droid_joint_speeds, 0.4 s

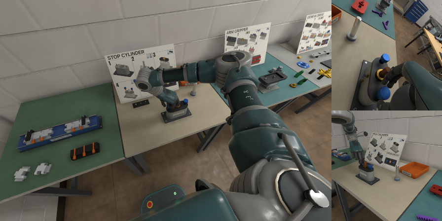R joints 83 33 -105 90 77 -108 168, 511 -189 121, 0 0 -100, -33 -95 0, 33, tips 15 23 124, 24 70 126, 6 72 125, -10 40 66, -21 39 60. Torso joints 810. Base. Head -20 55. Camera 123 -28 670, 54 -20 -82, -34 -94 0

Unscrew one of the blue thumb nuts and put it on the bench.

[0.00, 0.00, 0.00, 0.00, 0.00, 0.00, 0.00, 0.73, 0.000, 0.013, 0.000, 0.000, -0.016, 0.000, 0.000, -0.013, 0.000, 0.000, 0.000, 0.000, 0.000, 0.000, 0.000, 0.000, 0.000, 0.000, 0.000, 0.00, 0.00]
